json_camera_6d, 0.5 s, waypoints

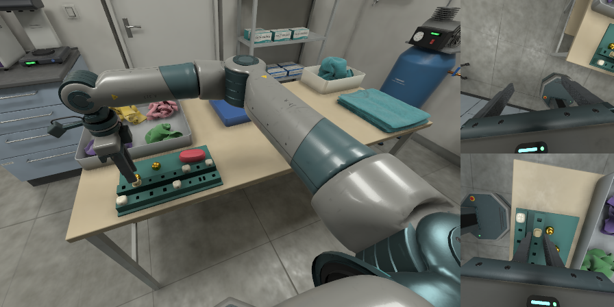R -298 61 559, 0 72 69, -36 -65 67, 32. L -551 136 221, 0 72 69, 68 -50 53, 128. Base. Head -28 44. Camera 518, 0 -72 -69
{"right": {"position": [-0.298, 0.061, 0.559], "rotation": [-0.933, 0.247, -0.260, -0.359, -0.649, 0.671], "gripper": 0.032}, "left": {"position": [-0.551, 0.136, 0.221], "rotation": [-0.731, -0.472, 0.493, 0.683, -0.504, 0.529], "gripper": 0.128}, "base": [0.000, 0.000, 0.000], "head": [-0.481, 0.764]}

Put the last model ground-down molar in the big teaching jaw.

{"right": {"position": [-0.297, 0.084, 0.581], "rotation": [-0.933, 0.247, -0.261, -0.359, -0.649, 0.670], "gripper": 0.032}, "left": {"position": [-0.551, 0.137, 0.222], "rotation": [-0.731, -0.472, 0.493, 0.683, -0.504, 0.529], "gripper": 0.128}, "base": [0.000, 0.000, 0.000], "head": [-0.480, 0.763]}
